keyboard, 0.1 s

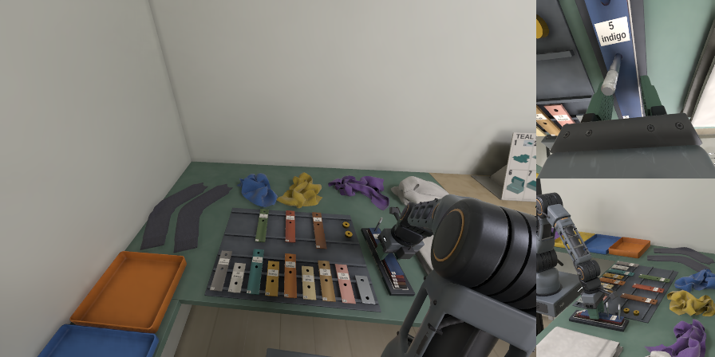R 392 581 380, 0 99 13, 100 0 -2, 44. Base. Camera 628, 0 60 80, 100 0 0

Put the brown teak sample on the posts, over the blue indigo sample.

> r6 s1 z6
